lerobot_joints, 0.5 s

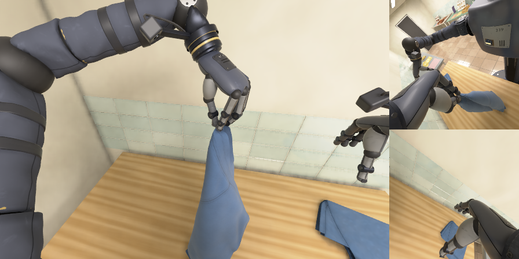R joints 97 58 -68 119 -105 94 -123, 499 -232 1320, 0 0 -100, 100 0 0, 96, tips 15 -12 123, 21 106 124, 4 106 125, -13 107 122, -28 104 102. L joints -56 144 85 93 147 -81 -52, 419 65 1402, 0 1 -100, 37 93 1, 0, tips 18 -36 123, 22 -50 126, 5 -45 125, -12 -47 122, -28 -49 109. Torso joints 859. Base. Head 19 36. Camera 133 26 1587, 77 26 -58, 32 -95 0
{"right_j1.pos": 97.2, "right_j2.pos": 58.1, "right_j3.pos": -67.7, "right_j4.pos": 118.7, "right_j5.pos": -105.0, "right_j6.pos": 94.1, "right_j7.pos": -123.0, "right_grip.pos": 100, "right_thumb_x.pos": 15.0, "right_thumb_y.pos": -11.9, "right_thumb_z.pos": 123.1, "right_index_x.pos": 21.1, "right_index_y.pos": 105.6, "right_index_z.pos": 124.2, "right_middle_x.pos": 4.0, "right_middle_y.pos": 106.2, "right_middle_z.pos": 125.3, "right_ring_x.pos": -12.5, "right_ring_y.pos": 106.7, "right_ring_z.pos": 121.6, "right_little_x.pos": -28.1, "right_little_y.pos": 104.4, "right_little_z.pos": 102.2, "left_j1.pos": -55.7, "left_j2.pos": 144.0, "left_j3.pos": 84.9, "left_j4.pos": 92.5, "left_j5.pos": 147.5, "left_j6.pos": -81.1, "left_j7.pos": -52.0, "left_grip.pos": 0, "left_thumb_x.pos": 17.7, "left_thumb_y.pos": -36.5, "left_thumb_z.pos": 123.4, "left_index_x.pos": 22.0, "left_index_y.pos": -50.3, "left_index_z.pos": 125.7, "left_middle_x.pos": 4.9, "left_middle_y.pos": -45.2, "left_middle_z.pos": 124.6, "left_ring_x.pos": -12.5, "left_ring_y.pos": -47.0, "left_ring_z.pos": 121.9, "left_little_x.pos": -27.6, "left_little_y.pos": -49.2, "left_little_z.pos": 109.2, "t1.pos": 859.1, "forward.pos": 0.0, "left.pos": 0.0, "turn_left.pos": 0.0, "pan.pos": 18.8, "tilt.pos": 35.5}

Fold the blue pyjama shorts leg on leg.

{"right_j1.pos": 92.2, "right_j2.pos": 61.3, "right_j3.pos": -67.7, "right_j4.pos": 121.2, "right_j5.pos": -107.5, "right_j6.pos": 89.7, "right_j7.pos": -124.7, "right_grip.pos": 100, "right_thumb_x.pos": 14.9, "right_thumb_y.pos": -11.9, "right_thumb_z.pos": 123.1, "right_index_x.pos": 21.1, "right_index_y.pos": 105.6, "right_index_z.pos": 124.2, "right_middle_x.pos": 3.9, "right_middle_y.pos": 106.2, "right_middle_z.pos": 125.3, "right_ring_x.pos": -12.6, "right_ring_y.pos": 106.7, "right_ring_z.pos": 121.6, "right_little_x.pos": -28.2, "right_little_y.pos": 104.3, "right_little_z.pos": 102.2, "left_j1.pos": -57.4, "left_j2.pos": 133.5, "left_j3.pos": 77.4, "left_j4.pos": 104.3, "left_j5.pos": 143.3, "left_j6.pos": -73.3, "left_j7.pos": -54.6, "left_grip.pos": 0, "left_thumb_x.pos": 20.4, "left_thumb_y.pos": -71.2, "left_thumb_z.pos": 105.3, "left_index_x.pos": 18.0, "left_index_y.pos": -27.0, "left_index_z.pos": 114.2, "left_middle_x.pos": 5.0, "left_middle_y.pos": -36.0, "left_middle_z.pos": 118.9, "left_ring_x.pos": -12.5, "left_ring_y.pos": -47.0, "left_ring_z.pos": 121.9, "left_little_x.pos": -28.0, "left_little_y.pos": -49.7, "left_little_z.pos": 109.2, "t1.pos": 860.6, "forward.pos": 0.0, "left.pos": 0.0, "turn_left.pos": 0.0, "pan.pos": 18.7, "tilt.pos": 35.6}
